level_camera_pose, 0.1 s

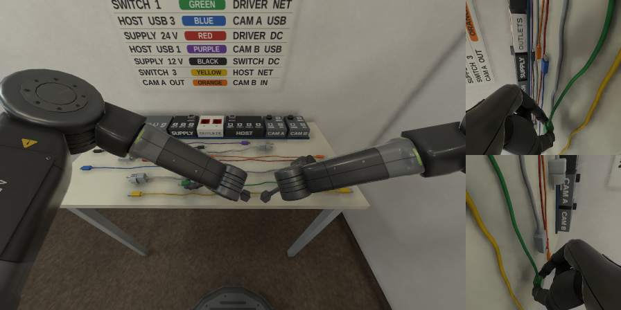R 271 435 325, 76 65 4, -5 -1 100, 3, tips 15 33 124, 16 59 126, 7 44 67, -10 41 59, -22 41 54. L -152 434 311, -77 64 -3, 4 0 -100, 4, tips 15 -32 124, 16 -58 125, 6 -44 66, -10 -41 59, -21 -41 53. Base. Head 0 35. Camera 467, 0 70 71, 100 0 0
R568609331576565504495499600003t500500500i500500500m500500500r500500500l500500500 L462608328423564497504500400004t500500500i500500500m500500500r500500500l500500500 B500500500 E500500

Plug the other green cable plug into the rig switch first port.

R566604331568573504496499600000t501506499i501494498 L463603328432573497504500400000t501494498i501505498r500500501
